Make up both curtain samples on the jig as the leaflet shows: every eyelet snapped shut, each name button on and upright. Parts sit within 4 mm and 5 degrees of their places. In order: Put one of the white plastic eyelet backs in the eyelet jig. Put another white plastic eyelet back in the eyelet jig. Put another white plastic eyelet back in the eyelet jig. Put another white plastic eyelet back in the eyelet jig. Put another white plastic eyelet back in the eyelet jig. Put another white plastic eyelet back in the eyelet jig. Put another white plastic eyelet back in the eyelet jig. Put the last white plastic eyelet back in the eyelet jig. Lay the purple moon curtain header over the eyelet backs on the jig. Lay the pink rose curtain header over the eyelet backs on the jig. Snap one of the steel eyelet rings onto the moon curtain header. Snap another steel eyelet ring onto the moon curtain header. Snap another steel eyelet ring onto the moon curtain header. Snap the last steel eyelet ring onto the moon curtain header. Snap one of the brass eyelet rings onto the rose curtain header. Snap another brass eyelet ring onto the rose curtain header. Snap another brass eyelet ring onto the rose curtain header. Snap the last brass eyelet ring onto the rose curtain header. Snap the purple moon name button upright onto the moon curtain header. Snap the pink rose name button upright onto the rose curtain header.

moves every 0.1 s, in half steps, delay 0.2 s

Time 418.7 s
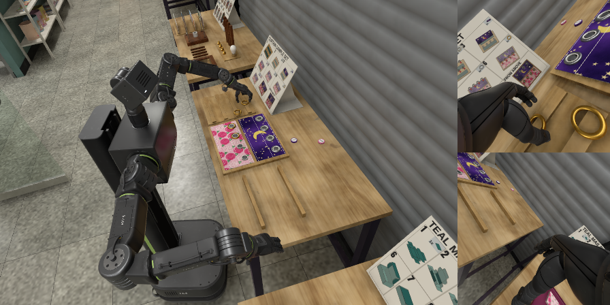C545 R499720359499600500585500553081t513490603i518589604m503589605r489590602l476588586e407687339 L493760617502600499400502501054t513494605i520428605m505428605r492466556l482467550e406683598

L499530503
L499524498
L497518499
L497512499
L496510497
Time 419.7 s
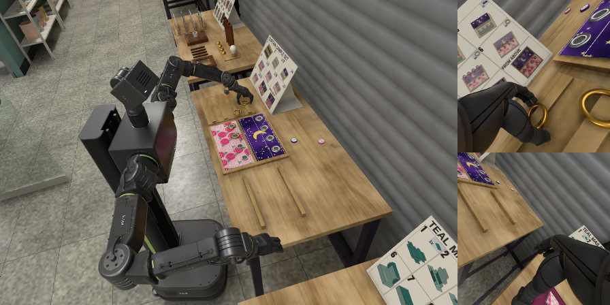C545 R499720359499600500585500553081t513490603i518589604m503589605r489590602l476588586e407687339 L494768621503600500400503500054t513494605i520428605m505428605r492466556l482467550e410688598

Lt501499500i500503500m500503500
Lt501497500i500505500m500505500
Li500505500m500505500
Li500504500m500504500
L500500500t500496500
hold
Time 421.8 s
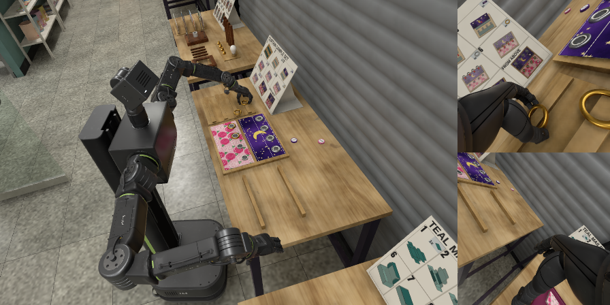C545 R499720359499600500585500553081t513490603i518589604m503589605r489590602l476588586e407687339 L494768621502600500400502500042t512490605i520437605m505436606r492466553l482467548e410688598

L496462493t501498500l501500501
L496462469500502500500r500500501
L494470438500504500500t500498500
L489482410500508500500
L486492391498510501500
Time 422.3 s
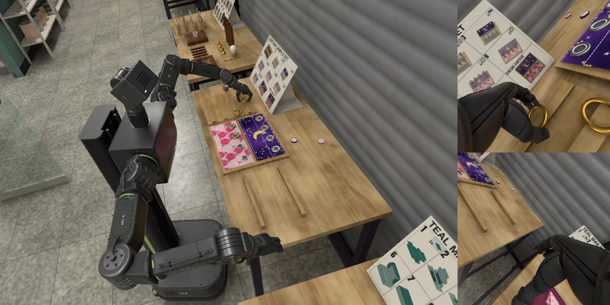C545 R499720359499600500585500553081t513490603i518589604m503589605r489590602l476588586e407687339 L494762619503600500400503500042t513490605i520436606m505436606r492466553l482467548e408685598

L483498384498512501500t499498500l500500501
L484498381498512501500e487478497
L483498379498512501500r500500501
L484498376497512499500
L485500376497512499500
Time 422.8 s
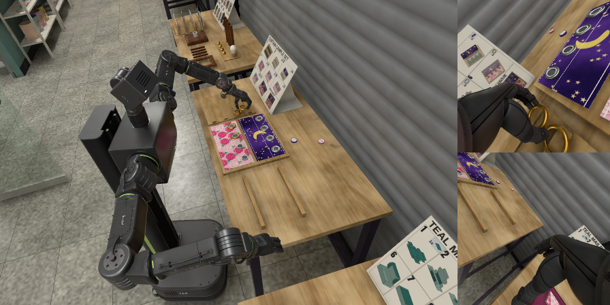C545 R499720359499600500585500553081t513490603i518589604m503589605r489590602l476588586e407687339 L491761597502600500400502507042t512491605i520437606m505436606r492466554l482467549e404679598

L487500375499512498500
L487500375500512500500
L485500376500512500500
L485500376498510501500
L484498376497510499500
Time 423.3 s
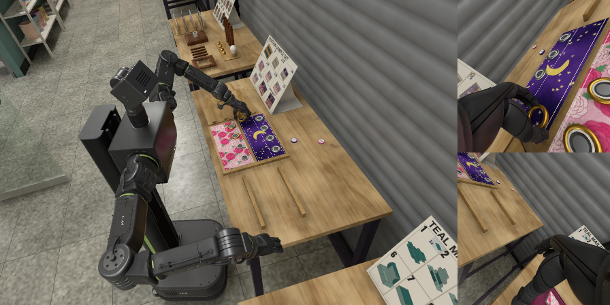C545 R499720359499600500585500553081t513490603i518589604m503589605r489590602l476588586e407686339 L489761572502600500401502515042t512491605i520437606m505436606r492466555l482467549e404679598

L483498375497512499500
L483500375500512500500
L485500378500512500500
L487500384500512500500
L488500394497510499500
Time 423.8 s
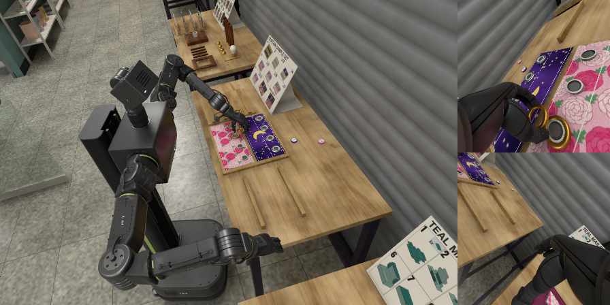C545 R499720359499600500585500553081t513490603i518589604m503589605r489590602l476588586e407686339 L486761547502600499403502523042t512491605i520437606m505436606r492466555l482467549e409685598

L490502411497508499500
L492510439
L496518464500504500500
L498520483
L500518496
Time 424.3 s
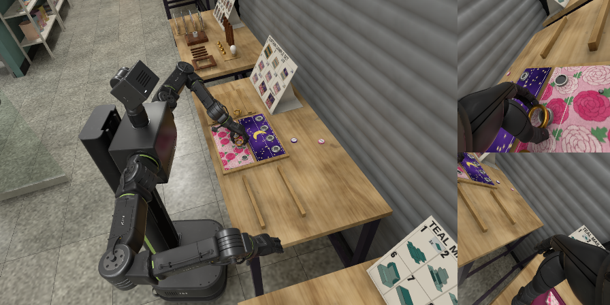C545 R499720359499600500585500553081t513490603i518589604m503589605r489590602l476588586e407686339 L484762528502600499404502528042t512491605i520437606m505436606r492466555l482467549e420696597

L497512499
L498508501
hold
hold
Lt501498500
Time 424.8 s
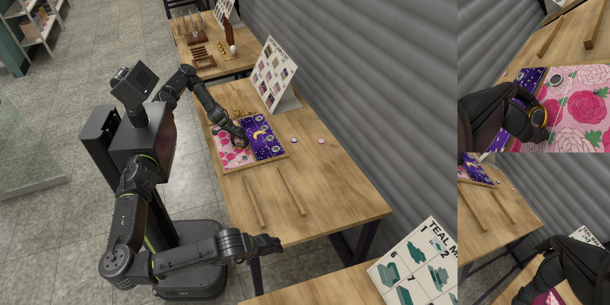C545 R499720359499600500585500553081t513490603i518589604m503589605r489590602l476588586e407686339 L484765527502600499404502529042t512491605i520437606m505436606r492466555l482467549e423698596

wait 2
Lt501499500m500501500
Lt499500500i500499500m500500501
Lt500501500m500499500
Lt500502500i500498500m500498500
Lt500503500i500497500m500497500
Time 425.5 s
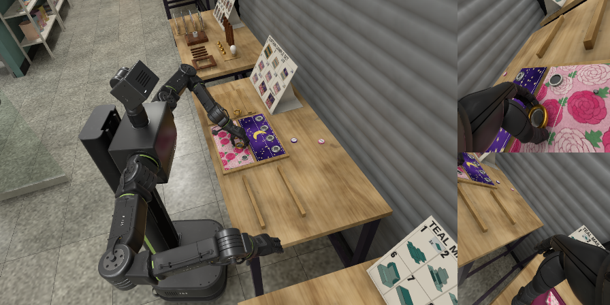C545 R499720359499600500585500553081t513490603i518589604m503589605r489590602l476588586e407686339 L484765527502600499404502529043t512491605i520436606m505436606r492466555l482467549e423699596

Lt500504500i500497500m500497500
Lt500507500i500493500m500494500
Lt501507500
Lt501507500r500500501l500500501
Lt501506499m500499499
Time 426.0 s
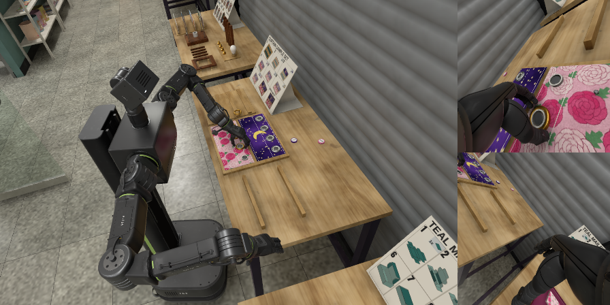C545 R499720359499600500585500553081t513490603i518589604m503589605r489590602l476588586e407686339 L484765527502600499404502529053t512495605i520429606m505429606r492466555l482467549e423699596

Lt501502500
Lt501499500i499501500m500501499
L497498504t500497500r500500499l500500499
L499492503i500501500m500501500r500500498l500500498
L499488503t500497500i500501500r500500498
L499486503t500497500r500500498
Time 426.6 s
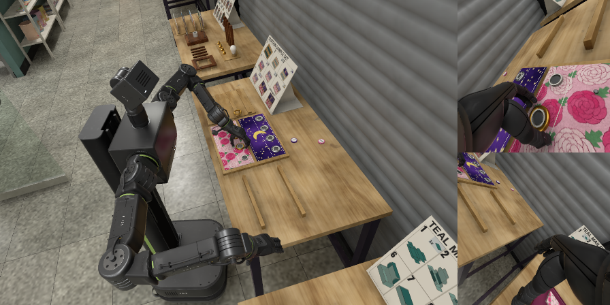C545 R499720359499600500585500553081t513490603i518589604m503589605r489590602l476588586e407686339 L484765527502600499404502529056t513497605i520428606m505429605r492466555l482467550e423699596

L498490501t500498500i500499500m500499500r500500502l500500501
Lr500500502
hold
L498498501l501500501
hold
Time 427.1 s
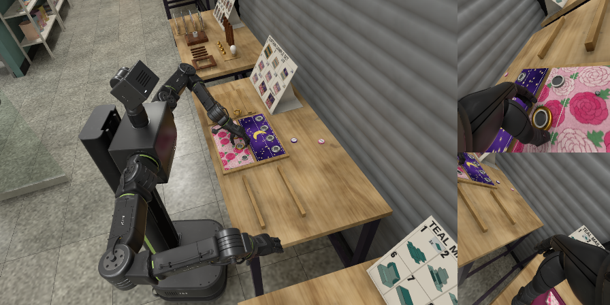C545 R499720359499600500585500553081t513490603i518589604m503589605r489590602l476588586e407686339 L484763527502600499404502529053t513494604i520428606m505428605r492466555l482467549e422698596

hold
Lt500494500i500505500m500505500
L498498501t500489500i500510500m500511500
Lt500488500i500511500m500511500
Lt500495500i500502500m500502500
Lt501483496i499508498m500507498r500500498l500500498
Lt500498500i500503500m500502500r500500501l499500500
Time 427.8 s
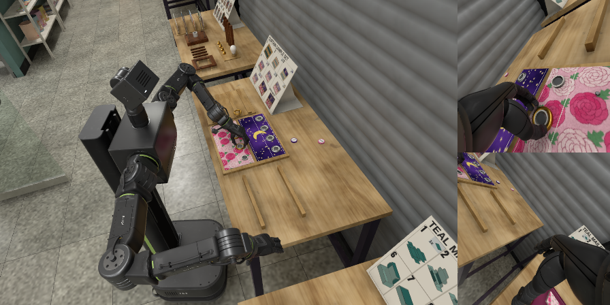C545 R499720359499600500585500553081t513490603i518589604m503589605r489590602l476588586e407686339 L484763527502600499404502529032t513483605i520438606m505439605r492466555l482467550e422697596

Lt501491498i500507499m500506499r500500499l500500499
Lt499506501i501499500m500499501r500500501l500500501
hold
L498502501i500497501
L498504501
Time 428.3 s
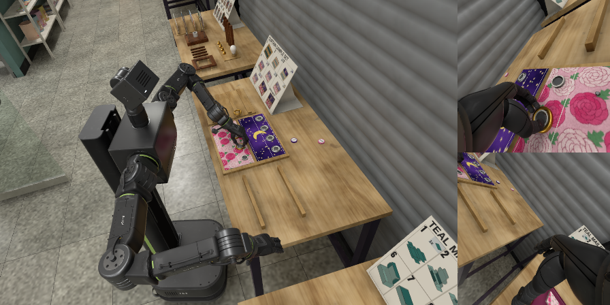C545 R499720359499600500585500553081t513490603i518589604m503589605r489590602l476588586e407686339 L484762527502600499404502529022t513476603i520443605m505442605r492466555l482467550e422697596

L498506501
L497508499
L497510499
L496514500t501500501
L498516501
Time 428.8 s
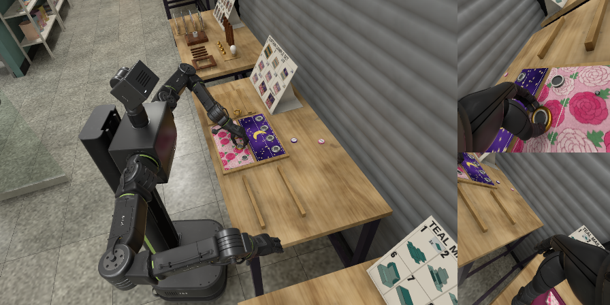C545 R499720359500600500585500553081t513490603i518589604m503589605r489590602l476588586e407686339 L484763527502600499404502529027t511480604i520440606m505441605r492466555l482467550e422698596

L499518503
L501520502t503501501
Lt504502501
hold
Lt505502502
hold
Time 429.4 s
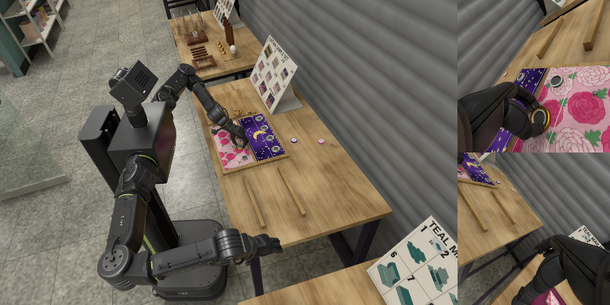C545 R498720358500600501585500553081t513490603i518589604m503589605r489590602l476588586e407686339 L484763527501600499404501529026t510479604i520440606m505441605r492466555l482467550e423698596

L500516504t506503502m500500501
L500512504
L502506504t507504501
L501500502
L499496503
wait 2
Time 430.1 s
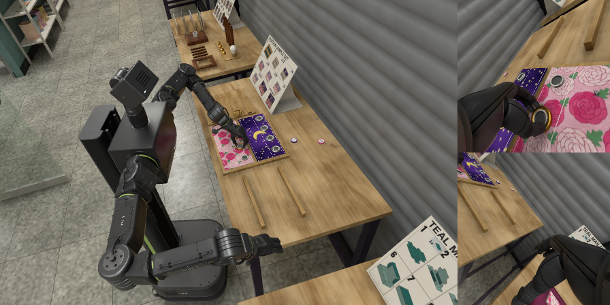C545 R499720359499600500585500553081t513490603i518589604m503589605r489590602l476588586e407686339 L484763527501600499404501529027t514481605i520440606m505441606r492466555l482467550e422698596

L497498499t500501500
Lt496499500
Lt496498499
L499498503t497500499i500498499m500498499
L499486507t499506500i500493500m500492500
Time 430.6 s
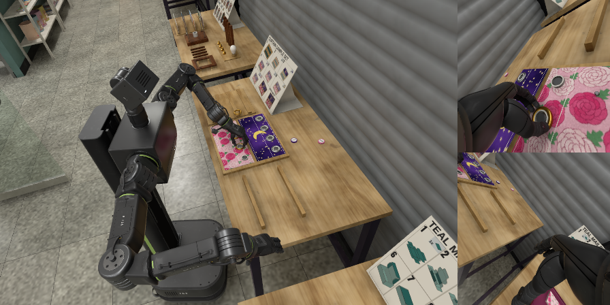C545 R499720359500600500585500553081t513490603i518589604m503589605r489590602l476588586e407686339 L484763527502600499404502529029t516483605i520440606m505441606r492466555l482467550e422698596

L498474519500498500500t499512500i500488500m500487500
L496476546500494500500t499511500i500490500m500489500
L493486577500490500500i500494500
L494494606500488500500
L496496623500486500500e425436506
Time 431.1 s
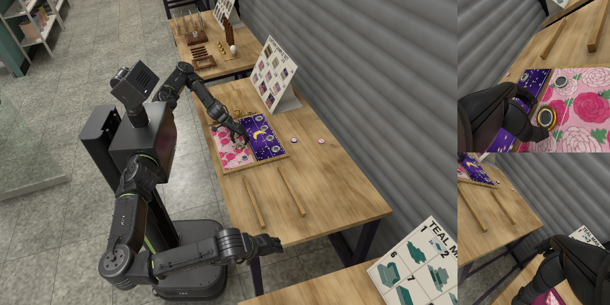C545 R499720359499600500585500553081t513490603i518589604m503589605r489590602l476588586e407686339 L484760530502600499404502528049t512491605i520430605m505429606r492466555l482467550e420695597

L496496631500484500500
L495496634500484500500
L493498635500484500500
L493500635500484500500
L496500636502482499500
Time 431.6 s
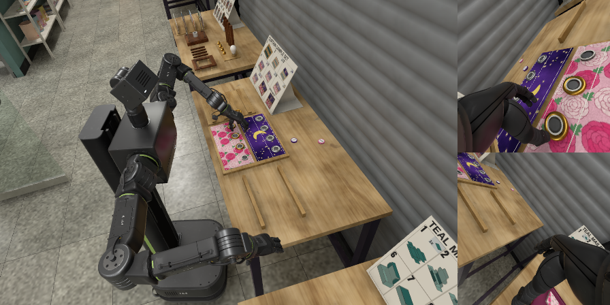C545 R499720359499600500585500553081t513490603i518589604m503589605r489590602l476588586e407686339 L483759553502600499402502519054t512494605i520428605m505427605r492466555l482467550e405682598

L497500638502482499500
L497498638502484499500
L495498634500484500500e505460491
L496498623502486499500
L499502603501486497500
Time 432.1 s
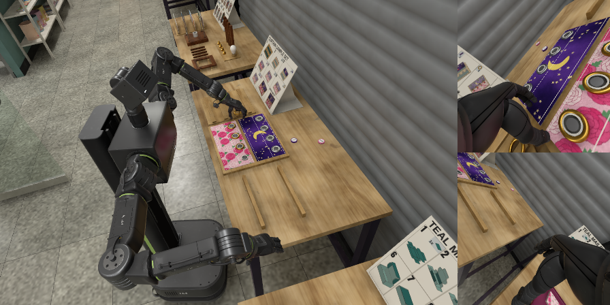C545 R499720359499600500585500553081t513490603i518589604m503589605r489590602l476588586e407686339 L483759581502600499400502507054t512494605i520428605m505427605r492466555l482467550e399672596

L500516572
L500528540
L500532518
L498530505
L498524501
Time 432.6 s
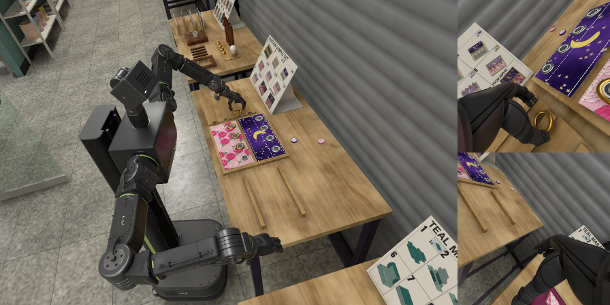C545 R499720359499600500585500553081t513490603i518589604m503589605r489590602l476588586e407687339 L483761599503600499400503500054t512494605i520428605m505427605r492466555l482467550e401671596

L496520502
L496514502
L498510501
L498506501
L497504499
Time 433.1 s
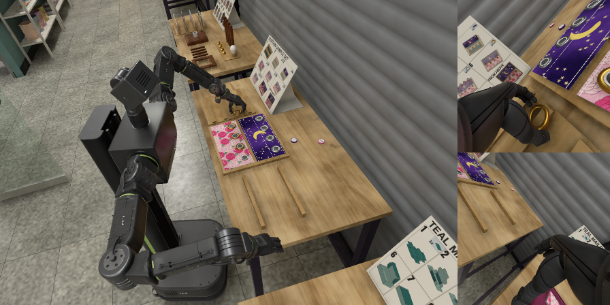C545 R499720359499600500585500553081t513490603i518589604m503589605r489590602l476588586e407687339 L482767600503600499400503499054t512494605i520428605m505427605r492466555l482467550e404673597

L497502499
hold
hold
hold
Lt500495500i500504500m500505500
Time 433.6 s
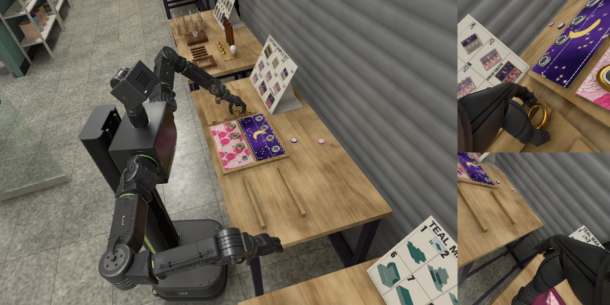C545 R499720359499600500585500553081t513490603i518589604m503589605r489590602l476588586e407687339 L482768600503600499400503499054t512494605i520428605m505427605r492466555l482467550e404674597

hold
Li500504500m500505500
Lt500499500i500501500m500501500
Lt500497500i500501500m500501500r500500499l500500499
Lt501500500r499500500l501500500
Lt500498500i500502500m500502500r500500499l500500499
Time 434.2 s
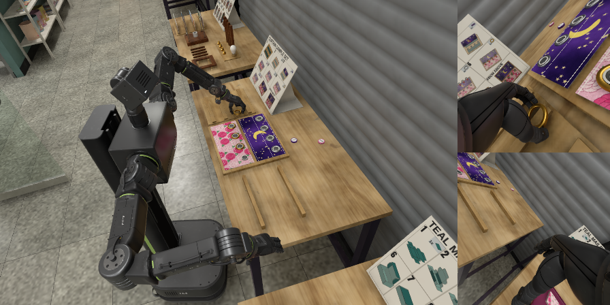C545 R499720359499600500585500553081t513490603i518589604m503589605r489590602l476588586e407687339 L482768600503600499400503499045t512490605i520432606m505432605r492466555l482467550e404674597

Lr500500498
Lt500497500m500502500l500500498
Li500501500m500502500
Li500502500m500503500
Lr500499499
Lt500497499m500503499
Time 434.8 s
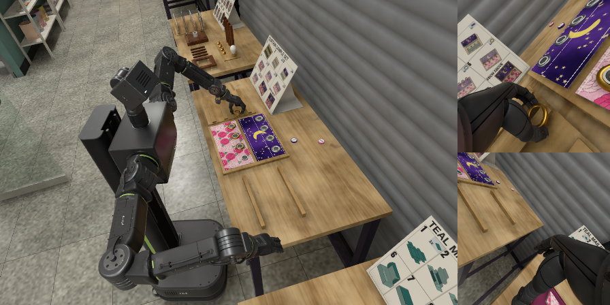C545 R499720359499600500585500553081t513490603i518589604m503589605r489590602l476588586e407687339 L482768600503600499400503499042t513488605i520434606m505434606r492466553l482467548e404674597

Lm500502499
hold
L498496501
L498492501
L498488501
L497482499
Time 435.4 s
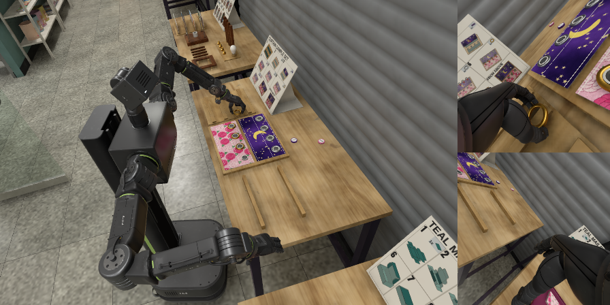C545 R499720359499600500585500553081t513490603i518589604m503589605r489590602l476588586e407687339 L482767600502600499400502499042t513488604i520434606m505434605r492466552l482467548e404674597

L497472499
L499464494
L501466470500502500500
L502474441500506500500
L504486413500508500500
